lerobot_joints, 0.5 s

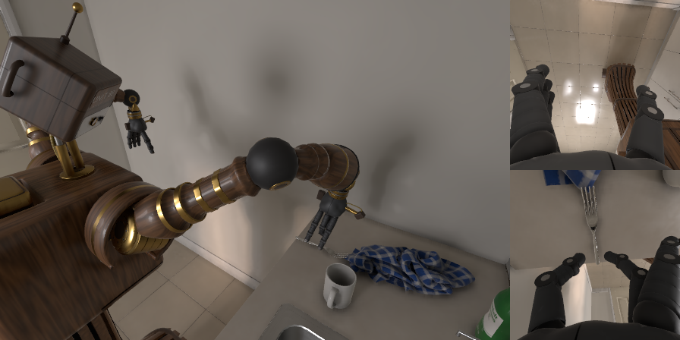R joints -31 131 83 -38 65 -8, 529 -533 1009, 0 14 -99, -100 3 1, 28, tips 0 -24 145, 23 97 134, 0 22 147, -23 97 134. L joints -3 147 115 -36 67 -76, 435 371 1140, 0 0 -100, 0 -100 0, 126, tips 0 76 145, 23 -74 147, 0 -74 147, -23 -74 147. Torso joints 673. Camera -137 -731 1569, 72 53 -45, 59 -81 -2
{"right_j1.pos": -30.8, "right_j2.pos": 130.6, "right_j3.pos": 82.8, "right_j4.pos": -37.8, "right_j5.pos": 65.3, "right_j6.pos": -8.0, "right_grip.pos": 23, "right_thumb_x.pos": 0.0, "right_thumb_y.pos": -24.2, "right_thumb_z.pos": 145.0, "right_index_x.pos": 23.0, "right_index_y.pos": 96.9, "right_index_z.pos": 134.2, "right_middle_x.pos": 0.0, "right_middle_y.pos": 21.9, "right_middle_z.pos": 146.7, "right_ring_x.pos": -23.0, "right_ring_y.pos": 96.9, "right_ring_z.pos": 134.2, "left_j1.pos": -2.6, "left_j2.pos": 146.7, "left_j3.pos": 114.6, "left_j4.pos": -36.4, "left_j5.pos": 67.0, "left_j6.pos": -75.8, "left_grip.pos": 100, "left_thumb_x.pos": 0.0, "left_thumb_y.pos": 75.7, "left_thumb_z.pos": 144.9, "left_index_x.pos": 23.0, "left_index_y.pos": -74.1, "left_index_z.pos": 146.5, "left_middle_x.pos": 0.0, "left_middle_y.pos": -74.1, "left_middle_z.pos": 146.5, "left_ring_x.pos": -23.0, "left_ring_y.pos": -74.1, "left_ring_z.pos": 146.5, "t1.pos": 673.3}

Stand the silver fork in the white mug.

{"right_j1.pos": -34.0, "right_j2.pos": 130.1, "right_j3.pos": 83.0, "right_j4.pos": -37.5, "right_j5.pos": 61.5, "right_j6.pos": -10.1, "right_grip.pos": 23, "right_thumb_x.pos": 0.0, "right_thumb_y.pos": -24.9, "right_thumb_z.pos": 145.4, "right_index_x.pos": 23.0, "right_index_y.pos": 103.0, "right_index_z.pos": 129.5, "right_middle_x.pos": 0.0, "right_middle_y.pos": 22.7, "right_middle_z.pos": 146.8, "right_ring_x.pos": -23.0, "right_ring_y.pos": 103.0, "right_ring_z.pos": 129.5, "left_j1.pos": -2.7, "left_j2.pos": 146.7, "left_j3.pos": 114.5, "left_j4.pos": -36.4, "left_j5.pos": 67.0, "left_j6.pos": -75.8, "left_grip.pos": 100, "left_thumb_x.pos": 0.0, "left_thumb_y.pos": 75.7, "left_thumb_z.pos": 144.9, "left_index_x.pos": 23.0, "left_index_y.pos": -74.1, "left_index_z.pos": 146.5, "left_middle_x.pos": 0.0, "left_middle_y.pos": -74.1, "left_middle_z.pos": 146.5, "left_ring_x.pos": -23.0, "left_ring_y.pos": -74.1, "left_ring_z.pos": 146.5, "t1.pos": 673.3}
